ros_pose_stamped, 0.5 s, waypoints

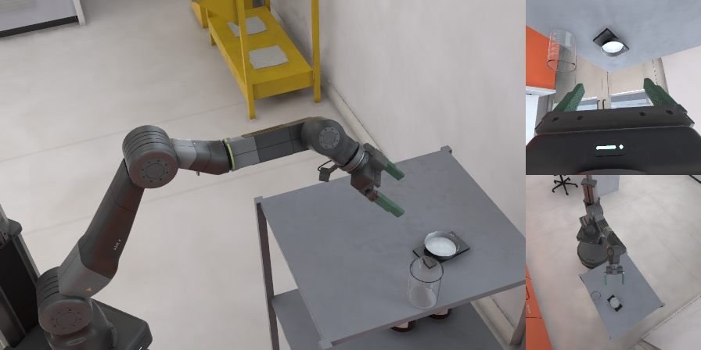R 691 472 184, 70 23 -68, -31 95 0, 110. Camera 966 -548 1161, -39 64 -66, 88 46 -8
pose: {position: {x: 0.6906, y: 0.4719, z: 0.1836}, orientation: {x: -0.143, y: 0.905, z: 0.063, w: 0.397}}
gripper: {position: 0.1100}

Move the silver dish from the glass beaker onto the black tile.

pose: {position: {x: 0.6758, y: 0.4666, z: 0.1979}, orientation: {x: -0.143, y: 0.905, z: 0.062, w: 0.396}}
